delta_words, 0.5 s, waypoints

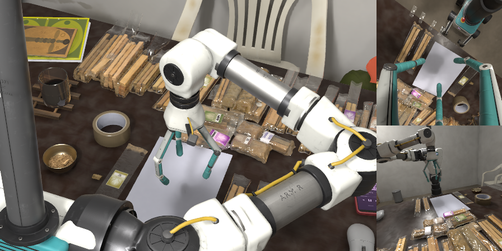R 7 984 888, 1 100 0, -95 1 32, 88, tips 0 -50 200, 44 25 200, -44 25 200. Camera 1899, 1 69 72, 100 -2 0

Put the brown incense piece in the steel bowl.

R left 120 down 36 away 63 ccw 1 close 41t500518500i480489500m520489500
